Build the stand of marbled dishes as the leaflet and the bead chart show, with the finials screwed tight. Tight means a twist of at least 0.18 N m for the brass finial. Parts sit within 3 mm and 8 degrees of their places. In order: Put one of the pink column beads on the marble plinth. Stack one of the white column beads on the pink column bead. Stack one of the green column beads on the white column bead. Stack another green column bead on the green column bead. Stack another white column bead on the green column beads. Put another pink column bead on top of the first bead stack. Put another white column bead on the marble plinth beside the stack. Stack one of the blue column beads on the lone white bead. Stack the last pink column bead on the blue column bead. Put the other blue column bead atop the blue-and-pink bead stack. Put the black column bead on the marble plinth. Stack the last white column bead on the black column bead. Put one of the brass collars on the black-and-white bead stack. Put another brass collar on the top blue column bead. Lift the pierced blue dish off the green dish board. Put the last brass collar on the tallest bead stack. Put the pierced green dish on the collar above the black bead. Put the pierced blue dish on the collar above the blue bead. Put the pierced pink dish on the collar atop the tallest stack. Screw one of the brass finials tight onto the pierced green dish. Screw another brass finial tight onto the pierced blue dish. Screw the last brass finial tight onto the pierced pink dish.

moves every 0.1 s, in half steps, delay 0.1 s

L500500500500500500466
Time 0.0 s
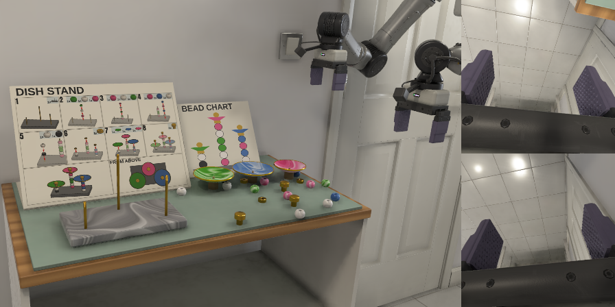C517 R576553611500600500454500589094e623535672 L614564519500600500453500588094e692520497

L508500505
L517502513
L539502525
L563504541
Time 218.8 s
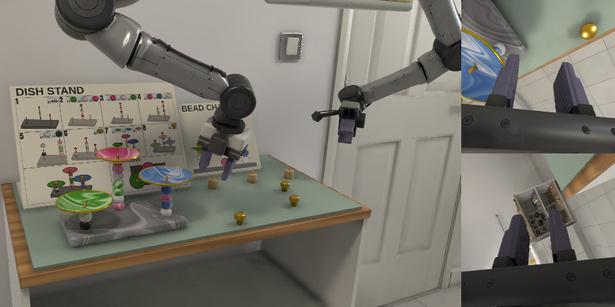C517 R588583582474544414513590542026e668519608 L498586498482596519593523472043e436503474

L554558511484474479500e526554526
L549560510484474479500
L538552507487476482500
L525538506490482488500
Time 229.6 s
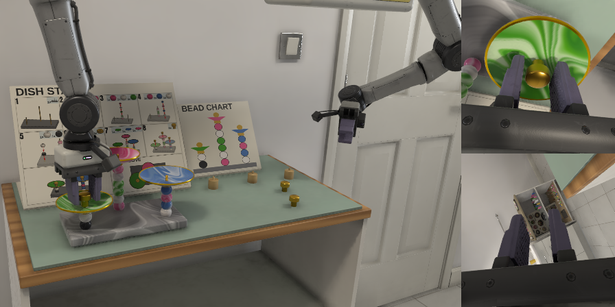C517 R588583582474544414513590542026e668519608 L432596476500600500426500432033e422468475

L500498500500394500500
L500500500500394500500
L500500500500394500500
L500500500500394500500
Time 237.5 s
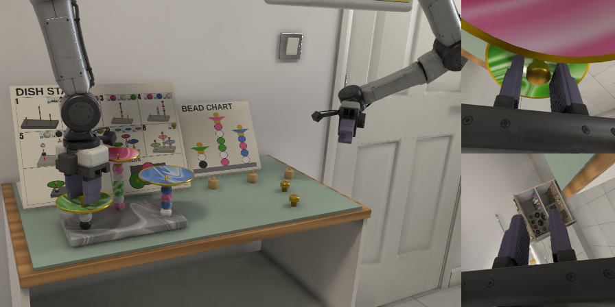C517 R588583582474544414513590541026e668519608 L431595475501600500592499461033e423468474

L500498500500394500500
L500500500500394500500
L502500499500392500500
L502500499500392500500
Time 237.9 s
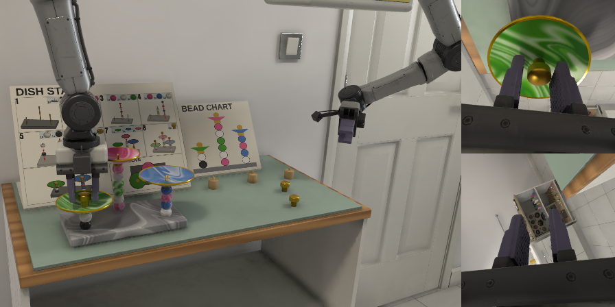C517 R588583582474544414513590542026e668519608 L431595475501600500593499536033e423468473

L500500500500392500500
L498500501500392500500
L500500500500400500467
L502500499500432500500
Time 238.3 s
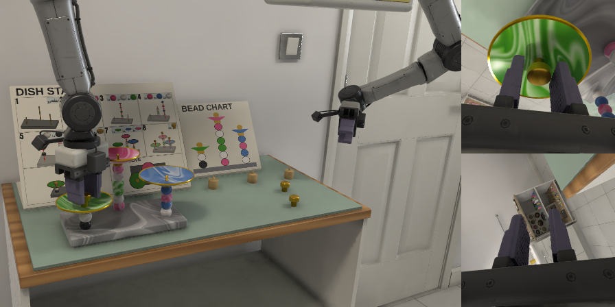C517 R588583582474544414513590541026e668519608 L432595475500600501541499591033e423468473

L502500499500468500500
hold
hold
hold
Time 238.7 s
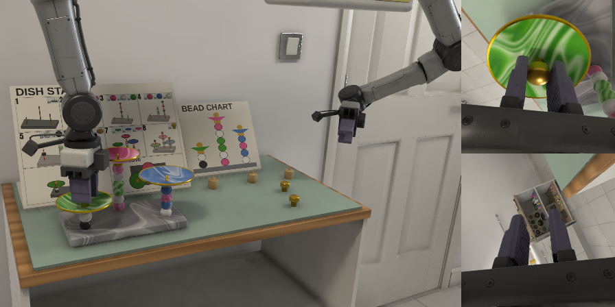C517 R588583582474544414513590542026e668519608 L432595475500600501510499599025e423468473

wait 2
L499500498498544501500
L498500497498586501500
L498500497500606500500
L498500497500608500500
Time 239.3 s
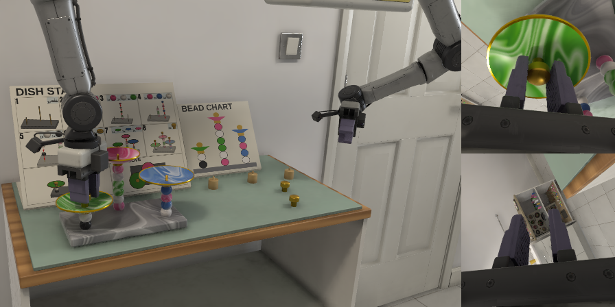C517 R588583582474544414513590541026e668519608 L432595475500600501539499592025e423468473

L498500497500608500500
L498500497500608500500
L498500497500608500500
L498498497500608500500
